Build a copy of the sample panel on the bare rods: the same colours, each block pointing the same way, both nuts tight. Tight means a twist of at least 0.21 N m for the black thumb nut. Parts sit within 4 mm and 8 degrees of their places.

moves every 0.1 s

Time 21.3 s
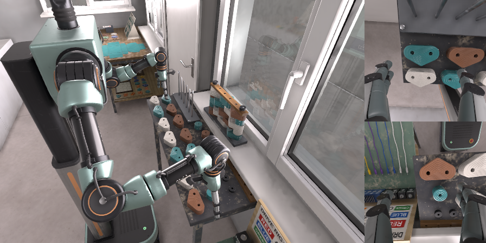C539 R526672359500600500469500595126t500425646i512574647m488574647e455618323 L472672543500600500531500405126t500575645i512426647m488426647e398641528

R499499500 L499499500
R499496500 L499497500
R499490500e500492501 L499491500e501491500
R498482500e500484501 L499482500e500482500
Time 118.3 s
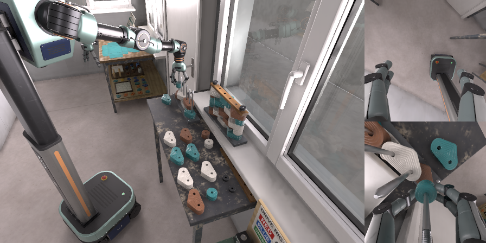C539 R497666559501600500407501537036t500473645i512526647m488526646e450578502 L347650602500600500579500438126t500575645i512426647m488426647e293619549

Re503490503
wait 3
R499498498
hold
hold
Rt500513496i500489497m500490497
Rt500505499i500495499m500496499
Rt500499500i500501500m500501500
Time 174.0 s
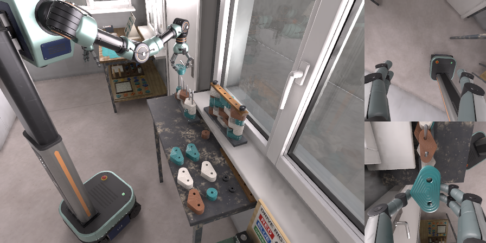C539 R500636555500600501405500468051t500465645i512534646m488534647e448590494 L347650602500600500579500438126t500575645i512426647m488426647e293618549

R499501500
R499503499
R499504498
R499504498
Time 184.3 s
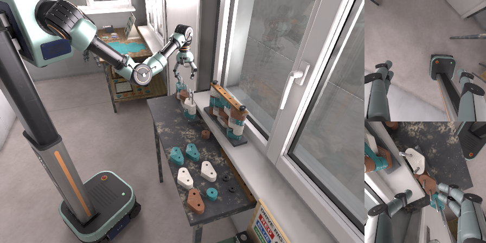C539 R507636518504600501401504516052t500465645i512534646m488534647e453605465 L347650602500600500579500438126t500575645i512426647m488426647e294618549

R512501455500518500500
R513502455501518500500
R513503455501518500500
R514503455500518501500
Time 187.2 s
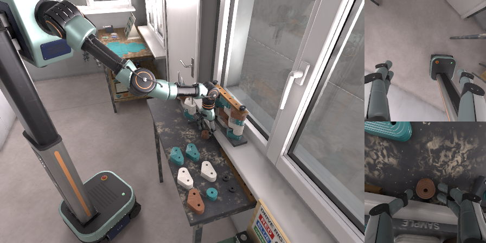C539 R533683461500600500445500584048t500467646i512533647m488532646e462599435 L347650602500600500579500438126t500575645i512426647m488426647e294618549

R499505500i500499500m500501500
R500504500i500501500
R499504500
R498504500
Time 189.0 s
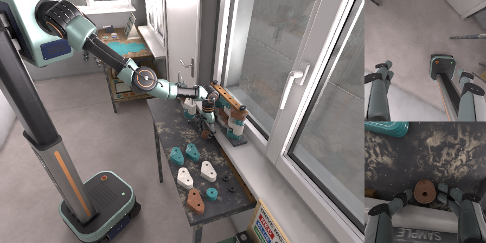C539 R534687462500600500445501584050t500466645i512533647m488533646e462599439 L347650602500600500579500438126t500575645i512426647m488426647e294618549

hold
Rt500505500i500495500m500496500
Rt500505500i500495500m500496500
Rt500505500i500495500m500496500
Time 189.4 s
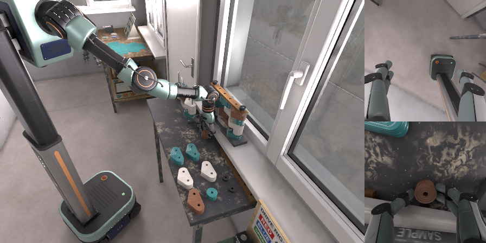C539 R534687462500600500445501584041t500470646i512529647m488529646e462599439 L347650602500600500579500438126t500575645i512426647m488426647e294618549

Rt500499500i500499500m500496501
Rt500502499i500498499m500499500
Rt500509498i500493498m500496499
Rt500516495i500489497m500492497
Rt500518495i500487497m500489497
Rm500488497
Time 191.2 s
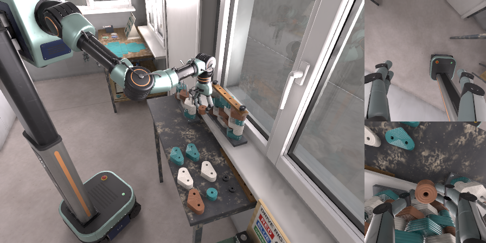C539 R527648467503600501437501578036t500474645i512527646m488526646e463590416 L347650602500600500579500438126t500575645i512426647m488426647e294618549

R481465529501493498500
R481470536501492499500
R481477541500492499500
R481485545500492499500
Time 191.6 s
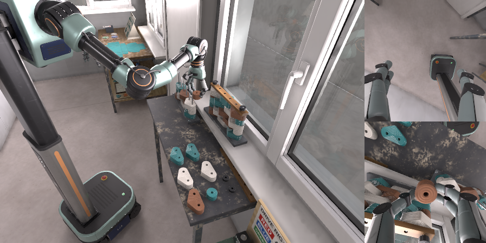C539 R520636481505600502429502570036t500474645i512527646m488526646e464593423 L347650602500600500579500438126t500575645i512426647m488426647e294618549

R482490546500492499500
R484493545499493500500
R485495545499493500500
R484496546500493500500
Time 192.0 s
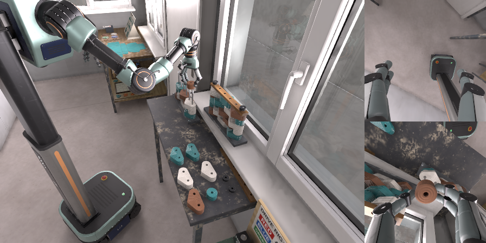C539 R513633501505600501422503562036t500474645i512527646m488526646e460602444 L347650602500600500579500438126t500575645i512426647m488426647e294618549

R485497546500493500500
R486496545499493501500
R486496545499493501500
R486497546500493501500
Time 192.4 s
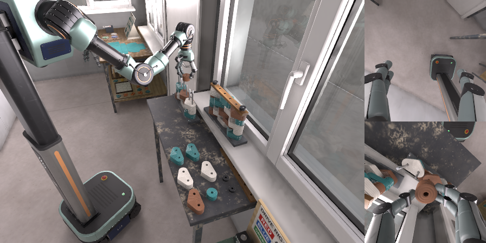C539 R508632518504600501416503555036t500474645i512527646m488526646e455603466 L347650602500600500579500438126t500575645i512426647m488426647e294618549

R486499546500493501500
R486499545500494501500
R487499544500494501500
R488500546500494501500
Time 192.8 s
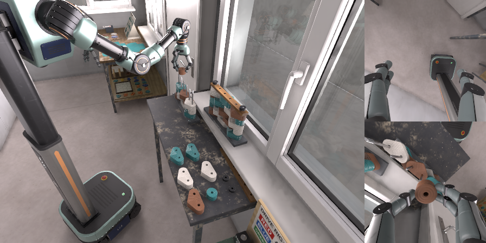C539 R502632538502600501411501546036t500474645i512527646m488526646e449598484 L347650602500600500579500438126t500575645i512426647m488426647e294618549

R489501543500494501500
R490502539500495500500
R492504529500496500500
R495506519
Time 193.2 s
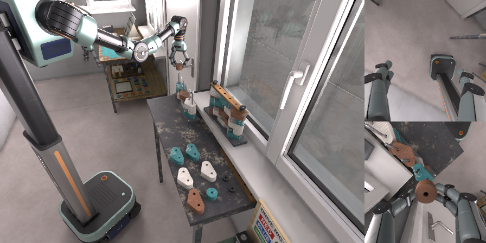C539 R497634557500600500408501538035t500474645i512527646m488526646e447589496 L347650602500600500579500438126t500575645i512426647m488426647e293618549

R498506508501499500500
R498504502
hold
hold
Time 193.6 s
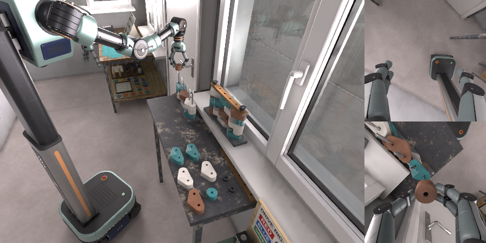C539 R497636560500600500407500537035t500474645i512527646m488526646e446587498 L347650602500600500579500438126t500575645i512426647m488426647e293618549

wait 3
R500499498
hold
hold
R500498498
Ri500486497m500487496
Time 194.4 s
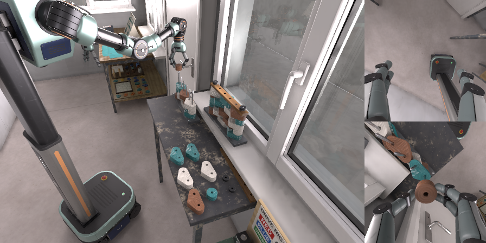C539 R497636560500600500407500537035t500474645i512527646m488526646e447587498 L347650602500600500579500438126t500575645i512426647m488426647e293618549

hold
R499499497
R499500494
R500502494
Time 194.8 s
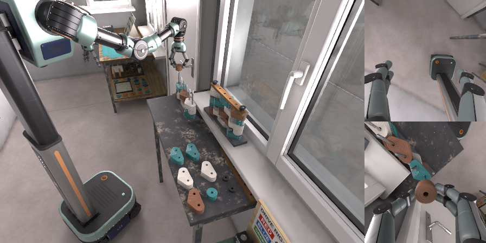C539 R497636559500600500407500537035t500474645i512527647m488526646e447588497 L347650602500600500579500438126t500575645i512426647m488426647e293618549

R500504496
R499505498
R499505498
R499504499
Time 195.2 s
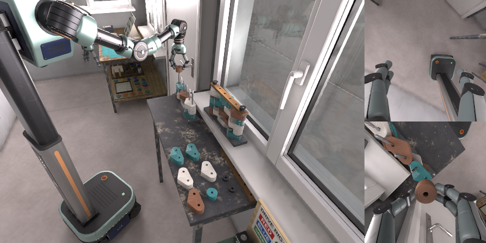C539 R497639558500600500407500537035t500474645i512527647m488526646e446589497 L347650602500600500579500438126t500575645i512426647m488426647e293618549

R500505498
R500505498
R499505498
R499505498
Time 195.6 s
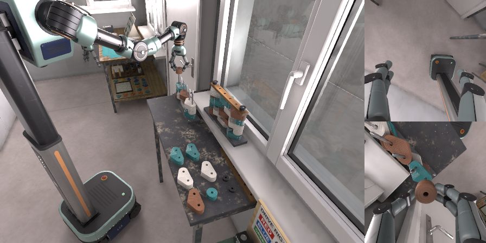C539 R497641559500600501407500537035t500474645i512527647m488526646e446590496 L347650602500600500579500438126t500575645i512426647m488426647e293618549

R499505498
R500504498
R500504498
R500503498
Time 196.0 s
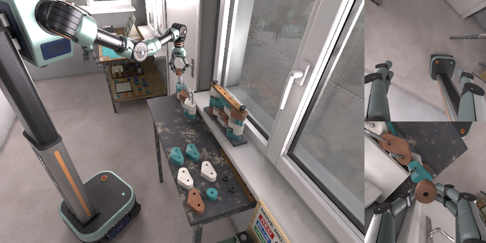C539 R497644558500600501407500537035t500474645i512527647m488526646e446590496 L347650602500600500579500438126t500575645i512426647m488426647e293618549

hold
hold
hold
R500502498
R500506498
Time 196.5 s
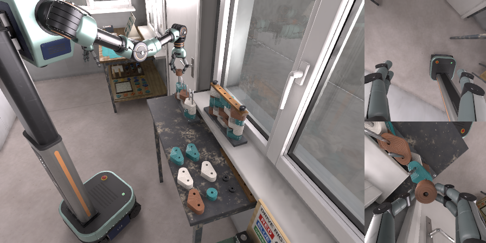C539 R497645559500600500407500537035t500474645i512527647m488526646e446590496 L347650602500600500579500438126t500575645i512426647m488426647e293618549

R499511498
R499514498
R499518497
R499519498
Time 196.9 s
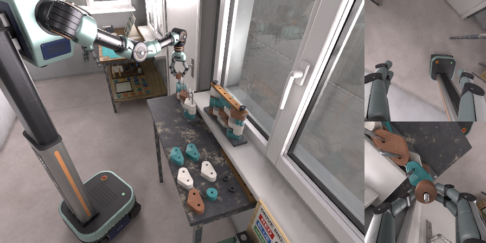C539 R497651558500600500407500537035t500474645i512527647m488526646e446590496 L347650602500600500579500438126t500575645i512426647m488426647e293618549

R500519498
R500516498
R500511498
R500508497
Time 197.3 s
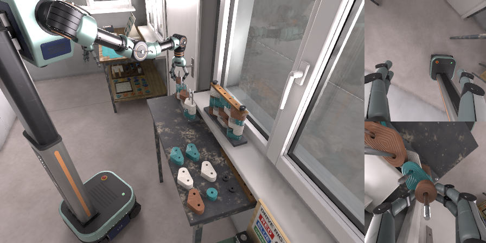C539 R497658558500600500407500537035t500474645i512527647m488526646e446589497 L347650602500600500579500438126t500575645i512426647m488426647e293618549

hold
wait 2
Rt500508498i500493498m500494498
Rt500499500i500499500m500499500
Rt500498500i500501500m500501500
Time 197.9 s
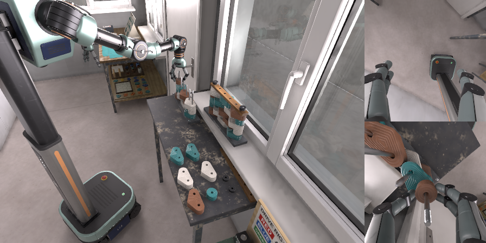C539 R497659558500600500407500537038t500472645i512528647m488527646e446589497 L347650602500600500579500438126t500575645i512426647m488426647e293618549

Rt500497500i500502500m500502500
Rt500497500i500503500m500503500
R499499498t500493500i500506500m500506500
Rm500507500
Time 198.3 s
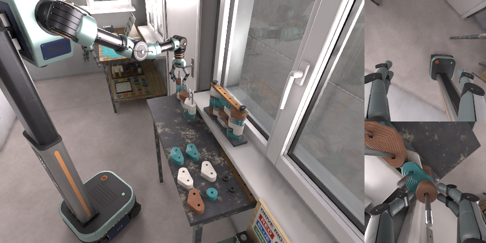C539 R498660558500600500407500538048t500467645i512532647m488532646e447589497 L347650602500600500579500438126t500575645i512426647m488426647e293618549

Rm500504500
Rm500501500
hold
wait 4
R499492499t500495500i500505499m500505500
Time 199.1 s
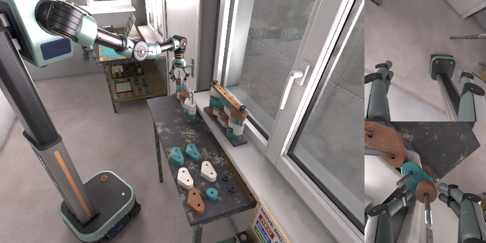C539 R497660558500600500407500537053t500465645i512535647m488535646e446589497 L347650602500600500579500438126t500575645i512426647m488426647e293618549

R499483499
R499474498500501500500i500504500
R499467496500503500500
R497463490500507499500
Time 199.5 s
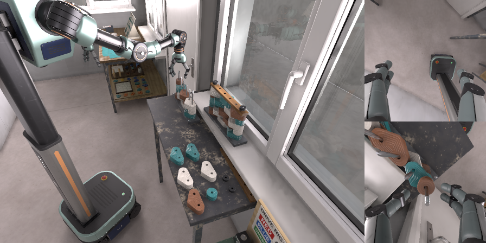C539 R497650558501600501408500539062t500460645i512540647m488539646e446591496 L347650602500600500579500438126t500575645i512426647m488426647e293618549

R496462483501512499500
R493471474501516499500
R491482466502519499500
R491492461502519499500
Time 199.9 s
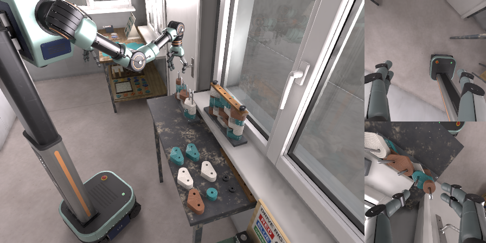C539 R495638549503600503419501558062t500460645i512540647m488539646e443600488 L347650602500600500579500438126t500575645i512426647m488426647e293618549

R493496461502519499500
R494499462502520499500
R494501463502519499500
R494503463502519500500
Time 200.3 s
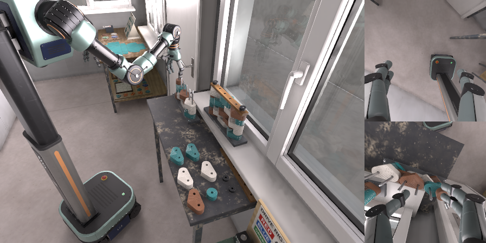C539 R492637533506600505438500578062t500460645i512540647m488539646e442610473 L347650602500600500579500438126t500575645i512426647m488426647e294618549

R494503463502519500500
R494505463502520500500
R494506463502520500500
R495506464502519501500
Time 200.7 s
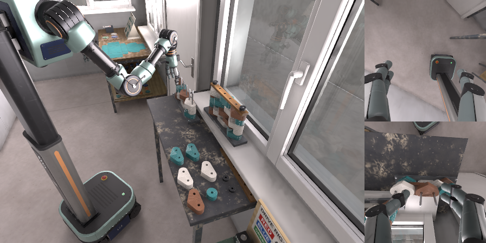C539 R490640518508599506463498593062t500460645i512540647m488539646e442615456 L347650602500600500579500438126t500575645i512426647m488426647e294618549

R497506467502519501500
R498507468502519501500
R498508468502519501500
R498508468502519501500
